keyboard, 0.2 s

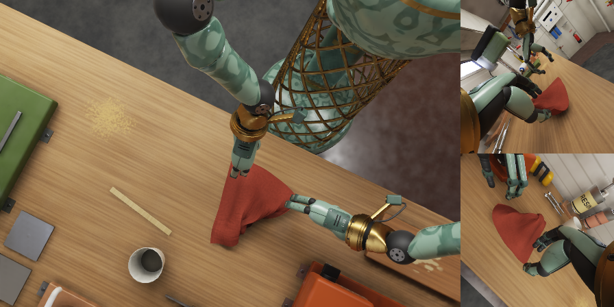R 27 859 95, 5 99 13, -34 14 -93, 36, tips 13 15 104, 18 63 105, 3 64 105. L 139 860 -5, -35 93 13, 87 37 -33, 36, tips 13 -15 104, 18 -63 105, 4 -64 105. Camera 936, -1 99 11, 100 1 0

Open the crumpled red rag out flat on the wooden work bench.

R> f5 x1 L> f3 x1
